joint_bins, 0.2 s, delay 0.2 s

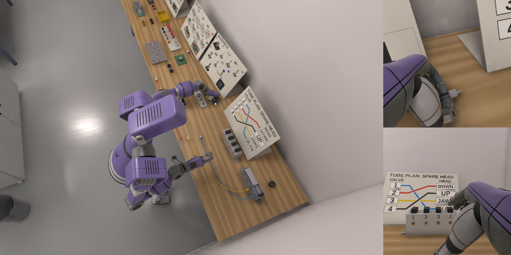R joints -11 12 -19 139 -5 -29 40, 369 -42 132, 55 55 -63, 82 -19 55, 96, tips 15 -12 123, 21 106 124, 4 106 125, -13 107 122. L joints 45 41 -12 56 71 -49 -5, 570 407 -4, 10 -43 -90, -98 -22 0, 1, tips 18 -34 106, 19 -56 107, 7 -43 72, -10 -40 64. Torso joints 498. Base. Camera 184 -522 1514, 10 44 -89, 98 -17 2

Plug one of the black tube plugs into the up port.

128 128 128 128 128 128 128 255 128 128 128 128 128 128 128 128 128 128 128 128 124 131 127 143 122 126 143 0 128 128 128 128 128 128 128 128 127 128 128 127 128 128 128 128
